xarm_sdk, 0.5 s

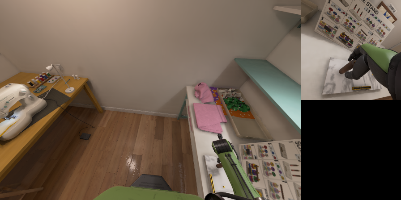R 285 -430 860, 0 0 -100, -42 -91 0, 38, tips 15 20 124, 24 74 126, 6 73 125, -10 40 65. Base. Head 5 48. Camera 129 6 1576, 67 6 -74, 9 -100 0
arm.set_servo_cartesian([284.6, -430.4, 860.4, 180.0, 0.1, -25.1])
arm.set_gripper_position(338)
arm.move_thumb(14.9, 20.3, 124.2)
arm.move_index(24.3, 73.7, 125.6)
arm.move_middle(6.2, 73.3, 124.9)
arm.move_ring(-10.0, 40.0, 64.9)
base.move(0.0, 0.0, 0.0)
head.move(4.9, 48.0)

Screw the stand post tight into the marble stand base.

arm.set_servo_cartesian([283.8, -430.8, 861.3, 180.6, 0.3, -15.0])
arm.set_gripper_position(342)
arm.move_thumb(14.7, 20.3, 124.3)
arm.move_index(24.2, 73.8, 125.6)
arm.move_middle(6.1, 73.0, 124.8)
arm.move_ring(-10.0, 40.2, 65.5)
head.move(5.0, 48.1)
